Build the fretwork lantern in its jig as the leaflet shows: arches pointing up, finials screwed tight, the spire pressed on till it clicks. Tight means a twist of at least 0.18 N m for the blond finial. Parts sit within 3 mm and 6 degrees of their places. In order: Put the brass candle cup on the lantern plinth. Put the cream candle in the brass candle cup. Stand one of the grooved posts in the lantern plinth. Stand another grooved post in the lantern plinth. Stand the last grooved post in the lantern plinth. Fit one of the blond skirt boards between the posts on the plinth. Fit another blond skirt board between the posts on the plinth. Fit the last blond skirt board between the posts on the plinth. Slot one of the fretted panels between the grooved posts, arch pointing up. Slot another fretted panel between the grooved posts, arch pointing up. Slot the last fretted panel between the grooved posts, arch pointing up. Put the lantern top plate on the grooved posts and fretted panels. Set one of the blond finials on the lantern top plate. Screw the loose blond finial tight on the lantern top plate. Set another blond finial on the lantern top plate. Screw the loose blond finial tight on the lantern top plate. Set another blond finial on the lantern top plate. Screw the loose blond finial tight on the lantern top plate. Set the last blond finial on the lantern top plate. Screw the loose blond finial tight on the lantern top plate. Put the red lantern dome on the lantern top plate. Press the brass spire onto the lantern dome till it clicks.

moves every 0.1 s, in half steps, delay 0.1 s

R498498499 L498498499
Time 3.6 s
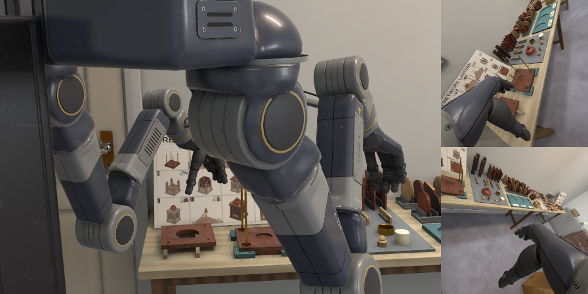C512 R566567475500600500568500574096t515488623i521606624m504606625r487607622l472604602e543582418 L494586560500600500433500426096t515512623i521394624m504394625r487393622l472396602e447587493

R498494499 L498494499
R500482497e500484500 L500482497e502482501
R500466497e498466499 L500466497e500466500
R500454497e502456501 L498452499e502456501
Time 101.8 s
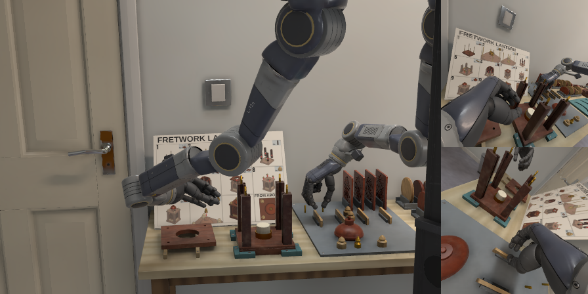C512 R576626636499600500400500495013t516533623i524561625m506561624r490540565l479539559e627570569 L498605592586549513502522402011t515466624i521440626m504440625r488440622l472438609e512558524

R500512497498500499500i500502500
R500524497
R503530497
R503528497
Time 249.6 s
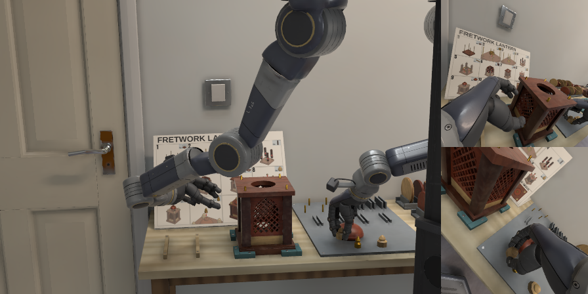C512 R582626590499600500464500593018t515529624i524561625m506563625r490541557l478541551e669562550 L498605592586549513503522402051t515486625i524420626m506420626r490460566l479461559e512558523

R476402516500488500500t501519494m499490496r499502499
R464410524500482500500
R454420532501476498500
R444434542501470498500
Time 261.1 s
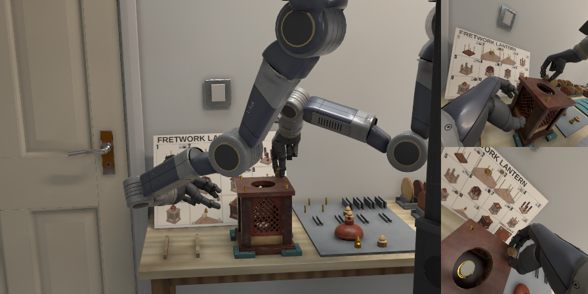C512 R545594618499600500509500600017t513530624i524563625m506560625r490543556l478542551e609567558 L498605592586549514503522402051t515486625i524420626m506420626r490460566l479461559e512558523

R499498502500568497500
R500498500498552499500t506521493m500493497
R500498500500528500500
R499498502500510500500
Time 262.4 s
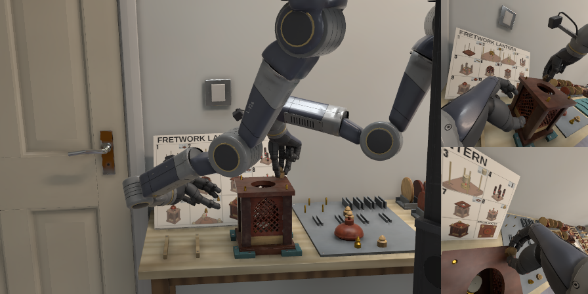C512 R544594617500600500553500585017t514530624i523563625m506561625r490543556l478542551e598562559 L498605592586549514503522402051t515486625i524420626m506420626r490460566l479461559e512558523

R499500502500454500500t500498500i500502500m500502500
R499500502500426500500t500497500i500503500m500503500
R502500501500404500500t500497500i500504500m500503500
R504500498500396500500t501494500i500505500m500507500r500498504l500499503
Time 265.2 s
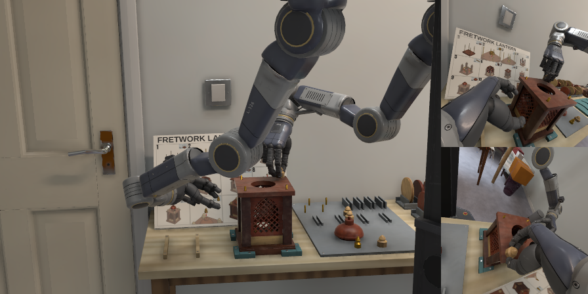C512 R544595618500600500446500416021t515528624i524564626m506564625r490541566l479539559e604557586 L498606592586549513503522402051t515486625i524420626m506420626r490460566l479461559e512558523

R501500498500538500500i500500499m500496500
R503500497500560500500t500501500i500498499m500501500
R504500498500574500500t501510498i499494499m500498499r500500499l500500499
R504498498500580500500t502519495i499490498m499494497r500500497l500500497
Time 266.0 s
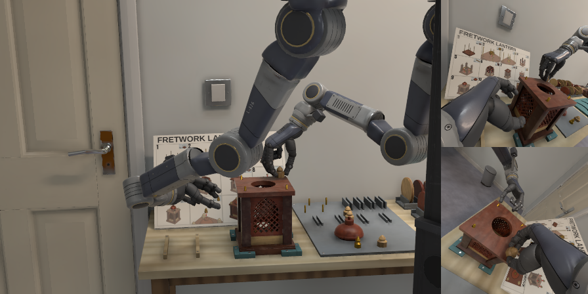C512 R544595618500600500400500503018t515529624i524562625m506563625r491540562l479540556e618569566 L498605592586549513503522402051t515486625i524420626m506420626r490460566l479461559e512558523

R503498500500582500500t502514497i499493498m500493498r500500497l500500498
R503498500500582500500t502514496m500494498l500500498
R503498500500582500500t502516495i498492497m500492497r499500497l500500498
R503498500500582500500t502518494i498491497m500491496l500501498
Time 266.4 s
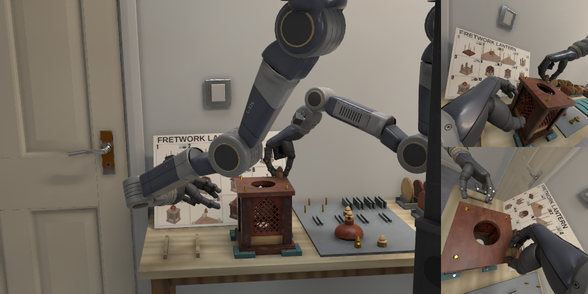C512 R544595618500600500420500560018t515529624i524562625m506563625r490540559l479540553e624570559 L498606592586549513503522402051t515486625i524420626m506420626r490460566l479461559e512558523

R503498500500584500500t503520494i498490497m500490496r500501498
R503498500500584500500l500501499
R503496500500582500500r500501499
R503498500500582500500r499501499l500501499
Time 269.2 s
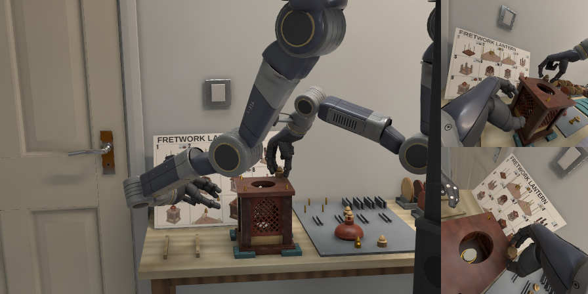C512 R544594617501600500433500575034t515523624i524572625m506571625r490541561l478539556e624570559 L498605592586549514503522402051t515486625i524420626m506420626r490460566l479461559e512558523

R501500498499400502500m501500500l501500504
R503500500499400502500r500500502
R503498503499398502500
R502498501499396502500r500499501
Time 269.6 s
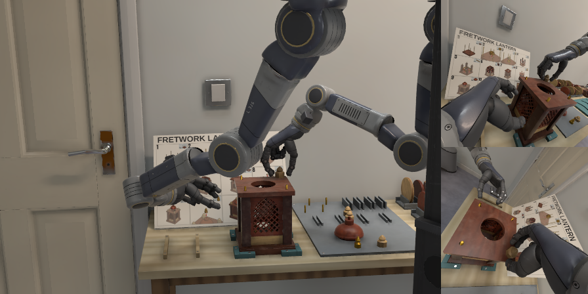C512 R544594618501600501400501509034t515523624i524572625m507571625r490541565l479539560e619569565 L498605592586549514503522402051t515486625i524420626m506420626r490460566l479461559e512558523

R503498500499394502500r500499501
R503498500497394500500
R503498500498396499500
R503498500500414500500
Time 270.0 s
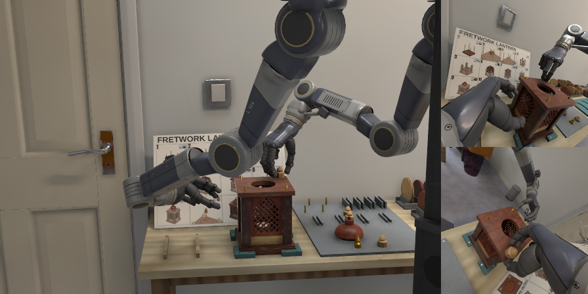C512 R544595618500600500424501435034t515523624i524572625m507571625r490540566l479539560e609562581 L498606593586549513503522402051t515486625i524420626m506420626r490460566l479461559e512558523

R504496498500436500500
R504496498500464500500
R504498498500486500500
hold
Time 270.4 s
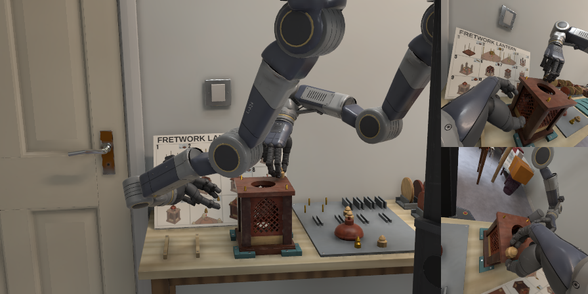C512 R545594618500600501448500415034t515523624i524572625m507571625r490540566l479539560e605557587 L498606592586549513503522402051t515486625i524420626m506420626r490460566l479461559e512558523

hold
hold
R500498500
Rt500504500i500495500m500495500
R500500497
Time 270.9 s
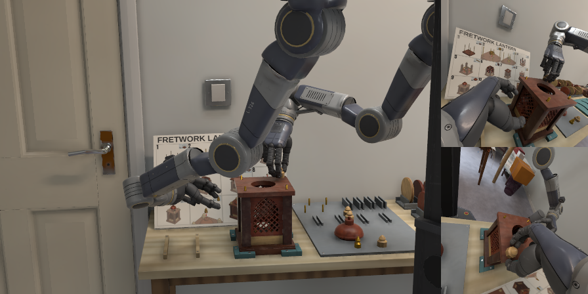C512 R544594618500600500448501415032t515523624i524571625m507570625r490540566l479539560e605557588 L498606592586549513503522402051t515486625i524420626m506420626r490460566l479461559e512558523

R501500496500502500500i500495500m500495500
R503500497t500503500i500494500m500495500
Rt500503500i500495500m500495500
Ri500494500m500498500
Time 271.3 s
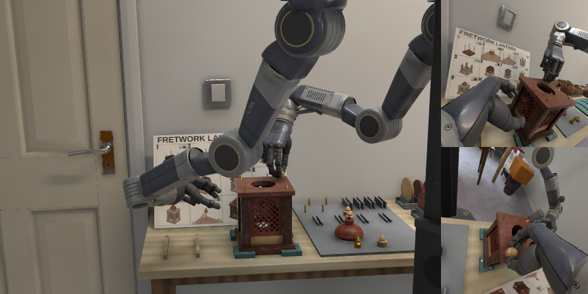C512 R544594618500600500447501415021t515527624i524563626m507564626r490540566l479539560e605557587 L498606592586549513503522402051t515486625i524420626m506420626r490460566l479461559e512558523

R503500500499508502500t500501500i500498499
R503500500500524500500t501508498i499495498m499495498r500500499l500500499
R503500500500544500500t501515496i498493498m499492497r500500497l500500497
R502498501500566500500i498493498l501500497
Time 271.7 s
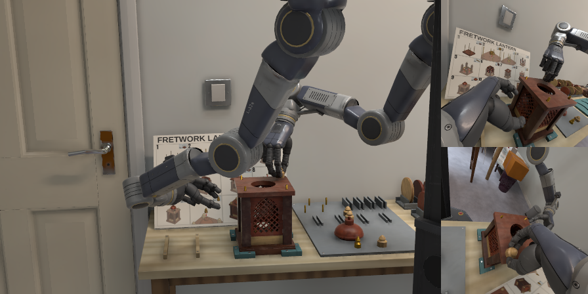C512 R544595617500600500433500426019t515529624i524562625m506563625r490540565l479539558e607560584 L498606592586549513503522402051t515486625i524420626m506420626r490460566l479461559e512558523

R503498500502578501500i499493498m500492497r500500497
R503500500502582501500i499492498r500500497l501501498
R503500500500582500500l500500498
R504498498500582500500t502514496r500500497l500500498
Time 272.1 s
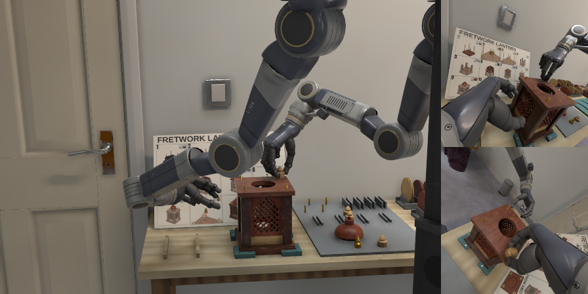C512 R544595618500600500403500477018t514529624i524561626m506563625r490540561l479540555e616567571 L498605592586549513503522402051t515486625i524420626m506420626r490460566l479461559e512558523

R504498498500582500500t502515495i498492497m500491496l500500498
R503500500500582500500t503517495i498491497m499490496r500501497l500501498
R503500500500582500500t503519494i498490496m499489495l500501498
R504498498500582500500r500501498l500501498
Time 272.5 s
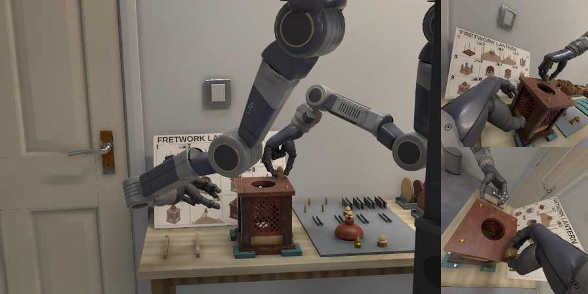C512 R544595618500600500408500538017t515530624i525561625m506563625r490541558l479540553e623570562 L498605592586549513503522402051t515486625i524420626m506420626r490460566l479461559e512558523

R504498498500582500500i497489496m500490496
R503500500500582500500r500501499l500501499
R503500500500582500500
R504498498500582500500
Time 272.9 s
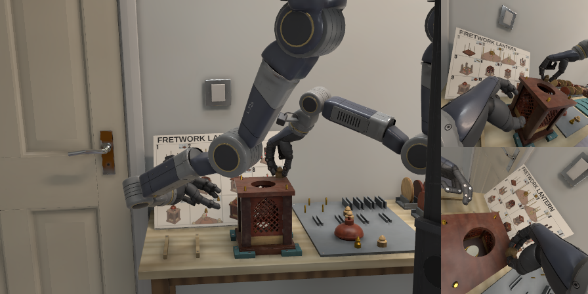C512 R544595618500600500446500584017t515530624i524562625m506562625r490542557l478542551e623570559 L498606592586549513503522402051t515486625i524420626m506420626r490460566l479461559e512558523

R504500498501582498500r499501499
R503500500501584498500
R503498500500584500500
R503498500500582500500
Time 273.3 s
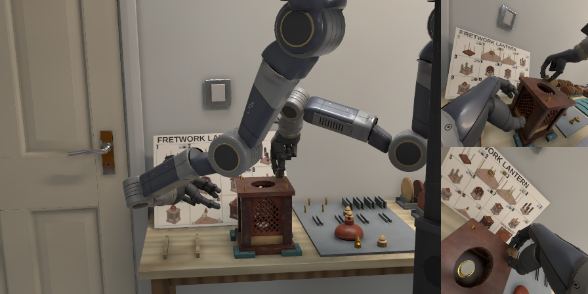C512 R544595618500600500506500600017t515530624i524562625m506562625r490542556l478542551e613568561 L498606592586549513503522402051t515486625i524420626m506420626r490460566l479461559e512558523

R503498500500576500500
R504498498500562500500
R504498498500544500500
R504498498499522502500
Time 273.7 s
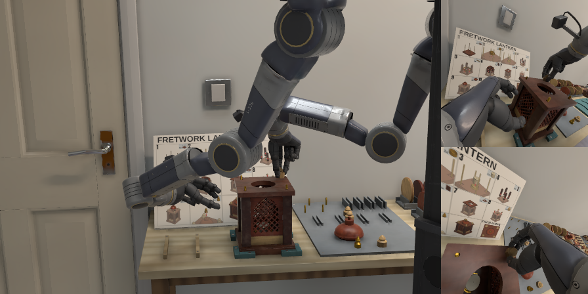C512 R544595618500600501550499586017t515530624i524562625m506562625r490542556l478542551e601563563 L498606593586549513503522402051t515486625i524420626m506420626r490460566l479461559e512558523

hold
R504498498500500500500
hold
hold
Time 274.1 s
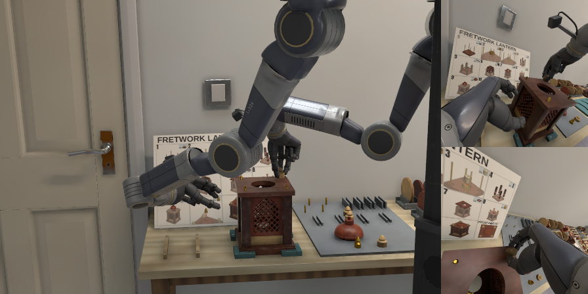C512 R544595618500600501553499585017t515530624i524562625m506562625r490542556l478542551e600563563 L498606592586549513503522402051t515486625i524420626m506420626r490460566l479461559e512558523

Rt501512497i499493498m500494498
R501500498500496500500t500502500i500499500m500499500
R501498498500478500500t500499500i500501500m500501500
R503498500499454502500t500498500i500503500m500502500
R503500500499426502500t500496500i499503500m500503500
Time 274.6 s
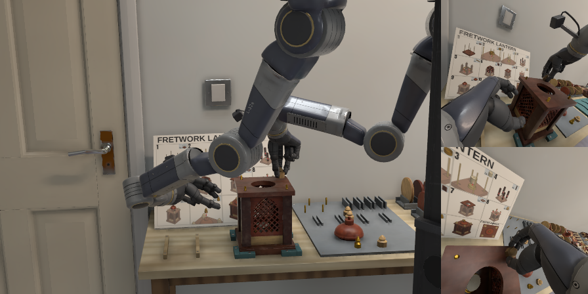C512 R544594618500600500538500593021t515528624i524564626m506564626r490542556l478542551e604565563 L498606592586549513503522402051t515486625i524420626m506420626r490460566l479461559e512558523

R503500500500406500500t500494500i499507500m500507500r500499501l500499501
R503500500500398500500t500494500r500497503l500500503
R503500500500396500500t500497500m501504500r500498506l501498505
R501500498500398503500l501499503
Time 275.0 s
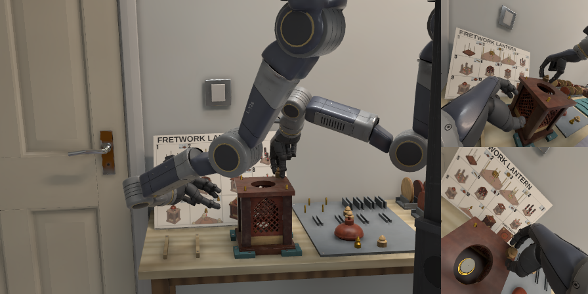C512 R544595618501600500466501594034t515522624i523571626m506571626r490540559l478541554e620570561 L498605592586549514503522402051t515486625i524420626m506420626r490460566l479461559e512558523

R501500498500400503500t500501500l501498504
R503498500500400503500r500500502
R503498500500400500500r500500502
R502498501500400500500r500500502l500500502
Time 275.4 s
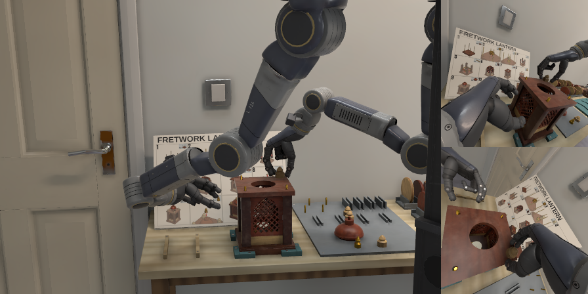C512 R544595617501600500411501545033t515522624i523571626m507571626r490540563l479539558e624570562 L498605592586549514503522402051t515486625i524420626m506420626r490460566l479461559e512558523

R502498501499398502500r500500502
R503498500499396502500r500500502
R503498500499394502500
R502498501497394500500
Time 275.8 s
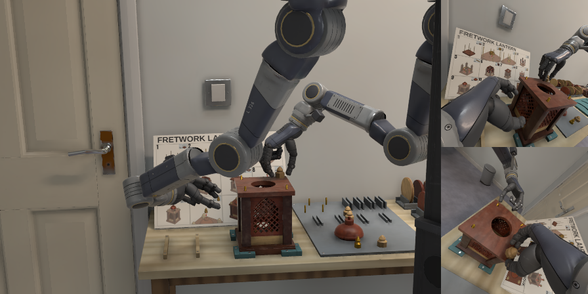C512 R544595618500600501405501469033t515522624i523571626m507571626r490540565l478539559e616566574 L498606593586549514503522402051t515486625i524420626m506420626r490460566l479461559e512558523

R502498501498396499500
R503498500500414500500
R504496498499436502500
R503496497499464502500
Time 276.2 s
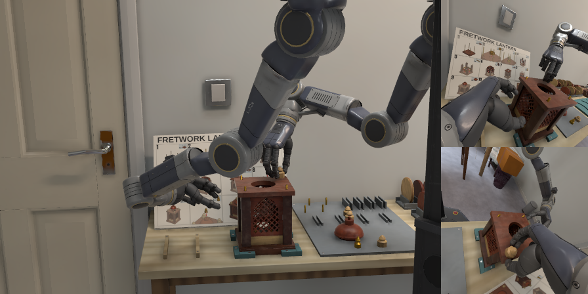C512 R544595618500600500442500418033t515522624i523571626m507571626r490540566l478539559e607558588 L498606593586549513503522402051t515486625i524420626m506420626r490460566l479461559e512558523

R503498497500486500500
hold
R503498500
Rt500502501i500496500m500497500
Rt500504501i500494500m500494500
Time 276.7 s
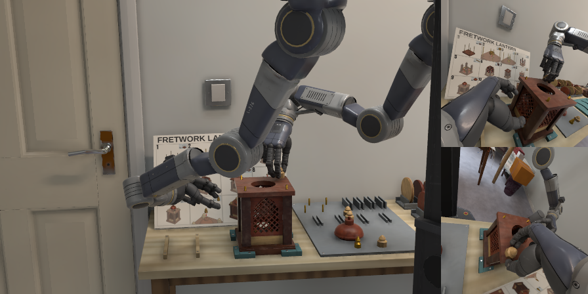C512 R544594618500600500448500415033t515523624i523571626m507571626r490540566l478539559e606557589 L498606592586549513503522402051t515486625i524420626m506420626r490460566l479461559e512558523

R503500497500502500500t500505500i500494500
Rt500507500i500494500m500494500
Rt500506500i500494500m500494500
Rt500501500i500498500m500494500
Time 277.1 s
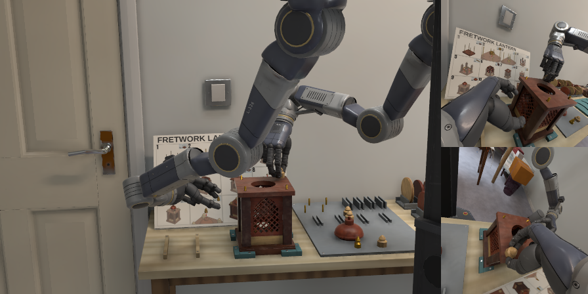C512 R544595618500600500447500415021t515528625i524564626m507564626r490540566l478539559e606557589 L498606592586549513503522402051t515486625i524420626m506420626r490460566l479461559e512558523

R503500500500502500500t500507497i500495498m500497498
R503500500500516500500t501516495i499492497m499494496r500501498l501501498
R503500500500534500500t501519494i499491497m499493496r500500497
R503498500500556500500t502516495r500500497l501500497
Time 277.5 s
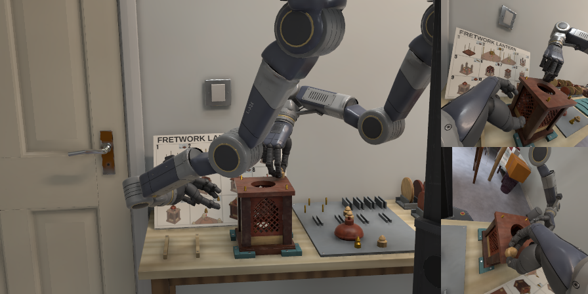C512 R544595618500600500437500423018t514529624i524563626m506562625r490540564l479540558e608559586 L498606593586549513503522402051t515486625i524420626m506420626r490460566l479461559e512558523

R501498498500572500500m500494498r500500497l500500498
R501498498502580501500t503516495i498491497r500500497l500500498
R501498498502582501500r500500497l500500498
R501500498500582500500t503517495i498490497r500501497l501501498
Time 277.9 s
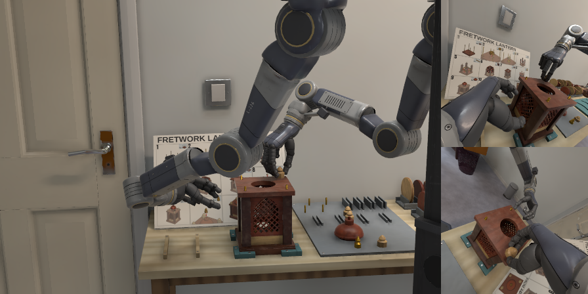C512 R544595618500600500405500470018t514530624i525563625m506562625r490540560l479540555e616566574 L498606592586549513503522402051t515486625i524420626m506420626r490460566l479461559e512558523

R501500498500582500500t503518495m500493497r500501497l501501498
R501498498500582500500t504520494i497489497m500492497l500501498
R501500498500582500500t504521493i497488496r500501498l500500498
R501500498500582500500t504521493l500501498
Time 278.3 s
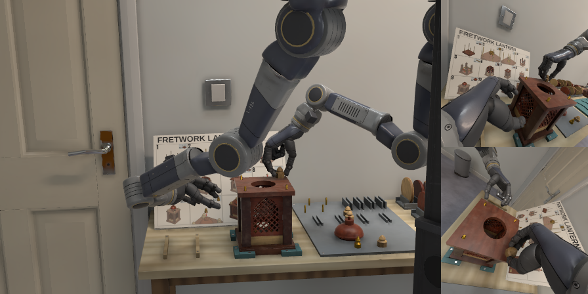C512 R544595618500600500405500531017t515530624i524563626m506562625r490541557l479541552e623570564 L498605592586549513503522402051t515486625i524420626m506420626r490460566l479461559e512558523

R501500498500582500500
R501500498500582500500r500501499l500501499
R501500498500582500500
R501500498500582500500
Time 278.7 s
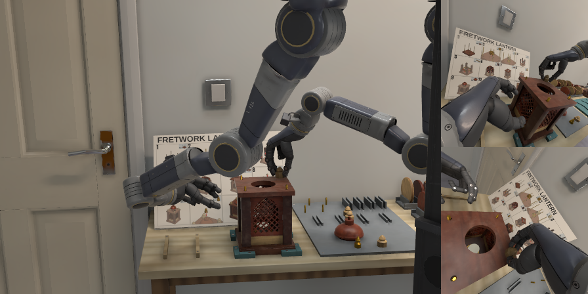C512 R544595618500600500440500580017t515530624i524563626m506561625r490542556l478542551e625570560 L498605592586549513503522402051t515486625i524420626m506420626r490460566l479461559e512558523

R501500498500582500500
R501500498498584499500
R500500500498584499500
R500500500500584497500
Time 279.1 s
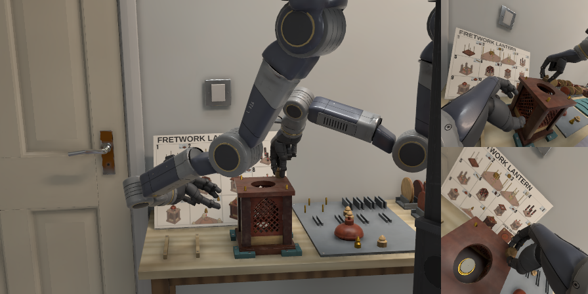C512 R544595618499600500498500600017t514529624i524562625m506561625r490542556l478542551e615568562 L498605592586549513503522402051t515486625i524420626m506420626r490460566l479461559e512558523

R500500500498582499500
R501498498498570499500
R501498498498556499500t506522493r499501500
R501498498498534499500
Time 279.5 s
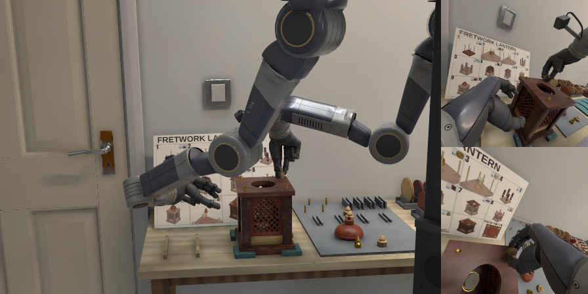C512 R544595618500600501548499588017t514530624i524563625m506562625r490542556l478542551e602563564 L498606592586549513503522402051t515486625i524420626m506420626r490460566l479461559e512558523

hold
hold
Rt505518494i498489496m500493497
R500500500499496502500t502508498i499495499m500497499
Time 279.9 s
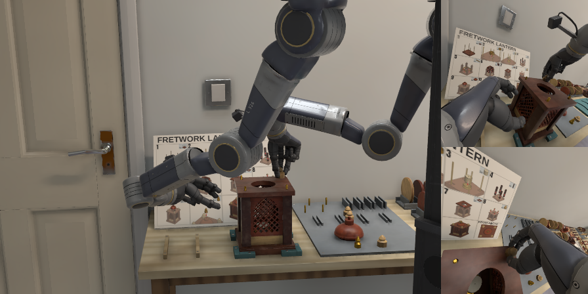C512 R544595618500600500552499585017t515530624i524563626m506562625r490543556l478542551e601563565 L498605592586549513503522402051t515486625i524420626m506420626r490460566l479461559e512558523

R500500500500480500500t500499500i500501500m500501500
R501500498500456500500t500498500i500502500m500502500
R501500498498428499500t500497500i500503500m500503500
R501500498498406499500t500496500i500504500m500503500
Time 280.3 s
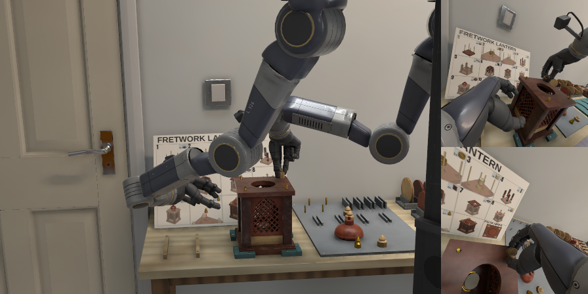C512 R544595618500600500523500597023t514527624i524565626m506565626r490543556l478542551e609566564 L498606592586549514503522402051t515486625i524420626m506420626r490460566l479461559e512558523

R503500500499396502500t500494500i500506500m500507500r500498503l501498502
R504500498499396502500t500496500m500506500r501497504l500499503
R504500498500398500500r500498507l501498506
R504500498500400500500t501500500l500500504
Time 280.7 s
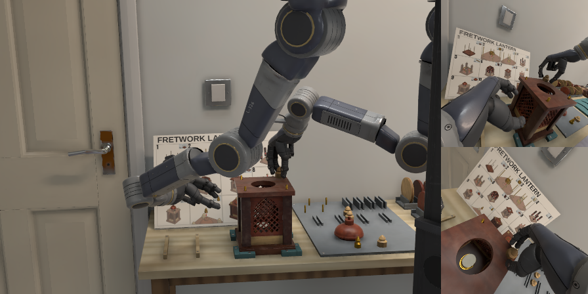C512 R544595617501600500448501586034t514522624i524571626m506571625r490540561l478540554e623570561 L498605592586549514503522402051t515486625i524420626m506420626r490460566l479461559e512558523

R503500500499400502500r500500504l500500502
R504500501499400502500l500500502
R504500501499400502500r500500502
R503500500499396502500
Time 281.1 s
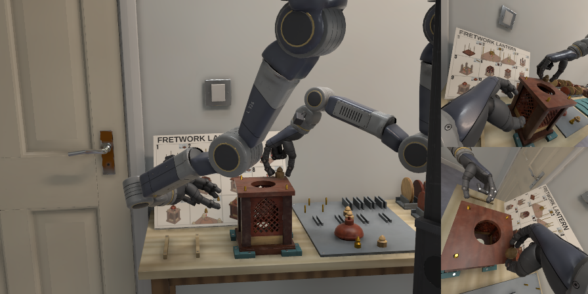C512 R544595618501600500404501528034t515522624i524571626m506572625r490540565l478540558e623570564 L498606592586549514503522402051t515486625i524420626m506420626r490460566l479461559e512558523

R503500500499394502500l500500501
R504498498499396502500
R504498498497396500500
R504498498498396499500l501499501
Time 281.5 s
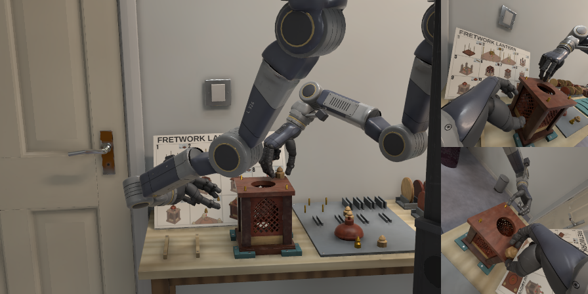C512 R544595618500600501413500452034t515522624i524571626m506572625r490540566l478540559e614564579 L498606593586549513503522402051t515486625i524420626m506420626r490460566l479461559e512558523

R503498500498412499500
R503498500497436500500
R503498497499464502500
R503498497500486500500
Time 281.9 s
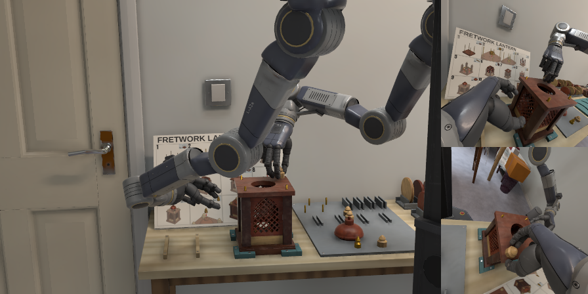C512 R544595618500600500446500416034t515522624i524571626m506572625r490540566l479539560e608557589 L498606593586549513503522402051t515486625i524420626m506420626r490460566l479461559e512558523

hold
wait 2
R503500500
hold
R503502500
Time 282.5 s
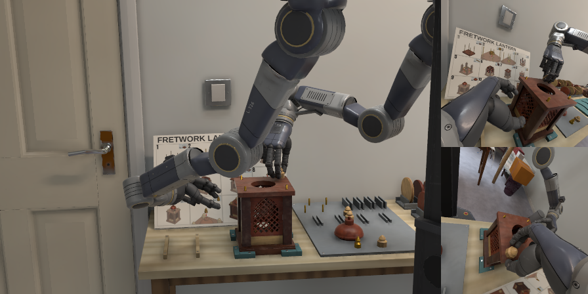C512 R544595618500600500448500415034t515522624i524571626m506572625r490540566l479539560e607557590 L498606592586549513503522402051t515486625i524420626m506420626r490460566l479461559e512558523

hold
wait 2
R503498497t500505500i500494500m500495500
hold
R503498497i500494500m500495500
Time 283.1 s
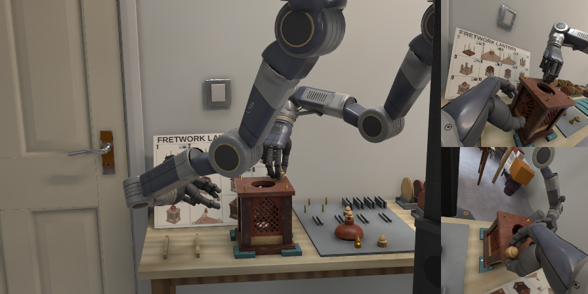C512 R544595618500600500447500415029t515525624i524568626m506569626r490540566l479539560e607557590 L498606592586549513503522402051t515486625i524420626m506420626r490460566l479461559e512558523

R503498497500502500500t500504500i500494500m500495500
Rt500504500i500494500m500495500
R501498498500504500500t500499500i499498500m500495500
R503498500500518500500t500501500i499497499m500499500
